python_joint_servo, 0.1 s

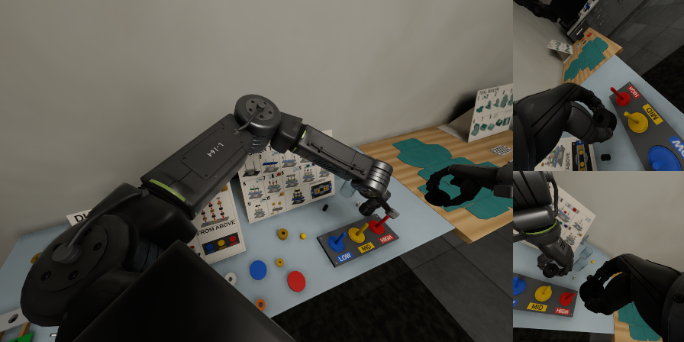R joints 100 52 -94 100 87 -57 15, 572 -177 321, 0 0 -100, 82 57 0, 32, tips 13 17 104, 20 61 105, 5 60 105, -8 36 47, -18 35 43. L joints 95 10 -112 86 63 -47 63, 561 -79 186, -1 1 -100, -87 50 1, 31, tips 13 -15 105, 20 -58 105, 6 -59 105, -8 -36 47, -18 -35 42. Torso joints 836. Base. Head 35 46. Camera 121 45 657, 57 40 -72, 57 -82 0
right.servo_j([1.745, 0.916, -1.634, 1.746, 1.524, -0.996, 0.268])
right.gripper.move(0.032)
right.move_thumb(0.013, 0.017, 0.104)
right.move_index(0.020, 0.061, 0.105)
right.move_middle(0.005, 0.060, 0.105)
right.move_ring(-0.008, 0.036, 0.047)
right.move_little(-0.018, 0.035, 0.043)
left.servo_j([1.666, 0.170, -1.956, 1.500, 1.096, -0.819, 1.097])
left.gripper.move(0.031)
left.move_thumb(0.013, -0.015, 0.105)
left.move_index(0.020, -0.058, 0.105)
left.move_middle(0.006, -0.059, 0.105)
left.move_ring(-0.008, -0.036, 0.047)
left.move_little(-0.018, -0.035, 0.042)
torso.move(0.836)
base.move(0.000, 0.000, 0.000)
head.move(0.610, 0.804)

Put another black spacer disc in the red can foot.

right.gripper.move(0.017)
right.move_thumb(0.014, 0.027, 0.103)
right.move_index(0.019, 0.055, 0.104)
right.move_middle(0.005, 0.056, 0.104)
right.move_ring(-0.009, 0.036, 0.047)
right.move_little(-0.017, 0.034, 0.043)
left.servo_j([1.576, 0.064, -1.996, 1.342, 1.082, -0.712, 1.018])
left.gripper.move(0.016)
left.move_thumb(0.014, -0.031, 0.101)
left.move_index(0.019, -0.052, 0.104)
left.move_middle(0.005, -0.051, 0.102)
left.move_ring(-0.008, -0.035, 0.047)
left.move_little(-0.018, -0.035, 0.043)
